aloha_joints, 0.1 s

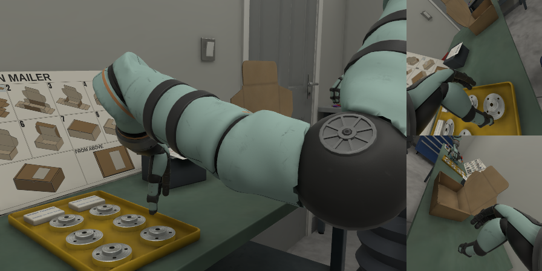R joints 15 61 6 89 132 -97 -30, 438 -398 167, 9 19 -98, 45 87 21, 44, tips 13 11 105, 18 68 105, 4 67 105. L joints -7 49 16 108 107 -93 -19, 350 406 72, 0 0 -100, -66 75 0, 67, tips 13 0 104, 18 -79 105, 3 -79 105. Torso joints 319. Base. Camera -114 760 276, 70 -69 -18, -70 -71 0
[-0.117, 0.859, 0.278, 1.885, 1.865, -1.627, -0.325, 0.83, 0.013, 0.000, 0.104, 0.018, -0.079, 0.105, 0.003, -0.079, 0.105, 0.265, 1.061, 0.102, 1.559, 2.306, -1.693, -0.515, 0.55, 0.013, 0.011, 0.105, 0.018, 0.068, 0.105, 0.004, 0.067, 0.105, 0.319, 0.000, 0.000, 0.000]

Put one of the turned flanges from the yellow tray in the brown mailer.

[-0.114, 0.835, 0.264, 1.861, 1.839, -1.615, -0.356, 0.83, 0.013, 0.001, 0.105, 0.018, -0.080, 0.105, 0.003, -0.079, 0.105, 0.266, 1.061, 0.102, 1.558, 2.306, -1.694, -0.515, 0.54, 0.013, 0.011, 0.105, 0.018, 0.068, 0.105, 0.004, 0.067, 0.105, 0.319, 0.000, 0.000, 0.000]
